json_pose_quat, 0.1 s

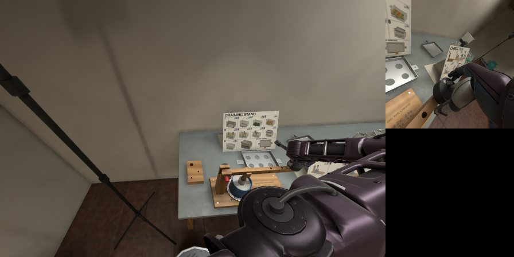R 84 -652 273, -5 -11 -99, -30 -95 12, 71, tips 13 -2 105, 20 82 106, 5 82 106, -8 34 48, -18 35 43. Base. Head -38 42. Camera 115 -56 810, 59 -46 -67, -62 -79 0
{"arm": {"position": [0.084, -0.652, 0.273], "rotation": [0.058, 0.986, -0.154, -0.018], "gripper": 0.071, "thumb": [0.013, -0.002, 0.105], "index": [0.020, 0.082, 0.106], "middle": [0.005, 0.082, 0.106], "ring": [-0.008, 0.034, 0.048], "little": [-0.018, 0.035, 0.043]}, "base": [0.000, 0.000, 0.000], "head": [-0.665, 0.734]}

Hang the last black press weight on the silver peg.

{"arm": {"position": [0.084, -0.653, 0.278], "gripper": 0.072, "thumb": [0.013, -0.004, 0.104], "index": [0.020, 0.083, 0.105], "middle": [0.005, 0.081, 0.105], "ring": [-0.008, 0.034, 0.052], "little": [-0.018, 0.033, 0.048]}, "head": [-0.663, 0.734]}
